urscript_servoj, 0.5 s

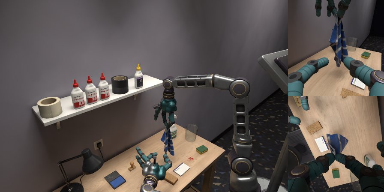R joints 54 -13 -14 95 -11 79 41, 147 -730 1275, 0 0 -100, -31 -95 0, 0, tips 0 -17 233, 37 124 232, 0 10 236, -37 125 232. L joints -19 108 88 52 -27 76 9, 325 -628 1133, -84 -53 -10, -53 85 0, 41, tips 0 36 232, 37 -164 206, 0 -33 234, -37 -164 206. Torso joints 62. Camera 1111 103 2103, -60 -68 -42, -75 66 -1
servoj([0.9427, -0.2307, -0.2382, 1.6613, -0.1845, 1.3782, 0.7077]) # right
rq_move(255) # right
set_thumb([0.000, -0.017, 0.233]) # right
set_index([0.037, 0.124, 0.232]) # right
set_middle([0.000, 0.010, 0.236]) # right
set_ring([-0.037, 0.125, 0.232]) # right
servoj([-0.3368, 1.8792, 1.5432, 0.8998, -0.4697, 1.3298, 0.1488]) # left
rq_move(203) # left
set_thumb([0.000, 0.036, 0.232]) # left
set_index([0.037, -0.164, 0.206]) # left
set_middle([0.000, -0.033, 0.234]) # left
set_ring([-0.037, -0.164, 0.206]) # left
set_torso([0.062])

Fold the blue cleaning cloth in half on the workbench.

servoj([1.0009, -0.2293, -0.1949, 1.6631, -0.1676, 1.3721, 1.1257]) # right
set_thumb([0.000, -0.008, 0.229]) # right
set_middle([0.000, -0.004, 0.230]) # right
set_index([0.037, -0.164, 0.207]) # left
set_ring([-0.037, -0.164, 0.207]) # left
